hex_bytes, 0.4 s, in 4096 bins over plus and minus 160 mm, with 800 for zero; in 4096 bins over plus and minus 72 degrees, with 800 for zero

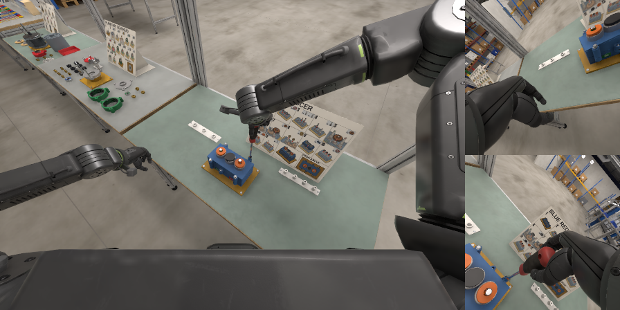R 78 403 381, 1 100 0, 44 -1 90, 26, tips 14 20 104, 20 61 106, 5 56 104, -8 36 47, -18 35 43. L -322 508 296, 0 100 0, -17 0 -99, 10, tips 13 -24 105, 13 -56 106, 5 -37 62, -9 -34 55, -18 -33 50. Base. Head 0 56. Camera 1550, 0 83 56, 100 0 0

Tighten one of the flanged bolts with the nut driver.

7FF7F580880B7FA56D97B7FE7A480E80685080C7FF84480E8008008008008008007FC801801800800800E16800800800800800800800800800800800800800800800800800800800800
